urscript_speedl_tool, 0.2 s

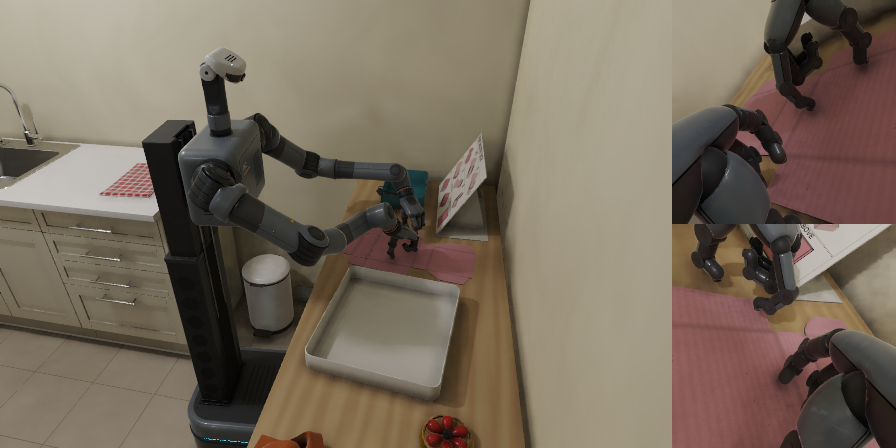R 213 981 1375, -1 100 0, 91 1 41, 44, tips 17 5 120, 27 87 121, 6 44 75, -13 40 67. L 263 983 1513, 8 98 -18, -40 19 89, 28, tips 17 -16 108, 27 -77 109, 6 -44 75, -13 -40 67. Base. Camera 1851, -1 53 85, 100 3 0

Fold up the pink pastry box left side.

speedl(in_tool([-0.001, 0.005, 0.067, 0.00, 0.00, 0.00]), a=5) # right
rq_move(138) # right
set_thumb([0.000, 0.000, 0.000]) # right
set_index([0.000, 0.000, 0.000]) # right
set_middle([0.000, 0.000, 0.000]) # right
set_ring([0.000, 0.000, 0.000]) # right
speedl(in_tool([0.000, 0.000, 0.000, 0.00, 0.00, 0.00]), a=5) # left
rq_move(179) # left
set_thumb([0.000, 0.000, 0.000]) # left
set_index([0.000, 0.000, 0.000]) # left
set_middle([0.000, 0.000, 0.000]) # left
set_ring([0.000, 0.000, 0.000]) # left
set_base([0.000, 0.000, 0.00])
